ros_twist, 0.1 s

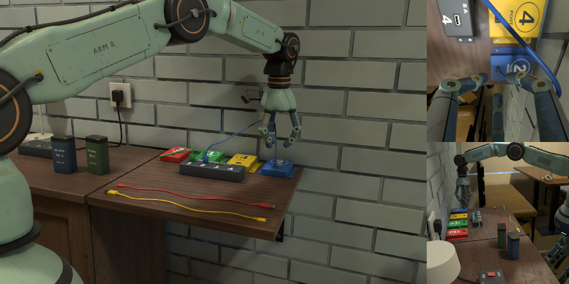R 574 -357 899, 4 -1 -100, 79 -61 4, 36, tips 0 -26 147, 22 11 146, -23 13 147. Base. Camera -417 -411 1159, 94 22 -26, 23 -97 1

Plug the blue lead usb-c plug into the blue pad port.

twist: {linear: {x: -0.012, y: 0.013, z: 0.119}, angular: {x: 0.03, y: -0.07, z: 0.00}}
gripper: {position: 0.037}
thumb: {thumb_x: 0.000, thumb_y: 0.000, thumb_z: 0.000}
index: {index_x: 0.000, index_y: 0.000, index_z: 0.000}
middle: {middle_x: 0.000, middle_y: 0.000, middle_z: 0.000}
cmd_vel: {linear: {x: 0.000, y: 0.000}, angular: {z: 0.00}}
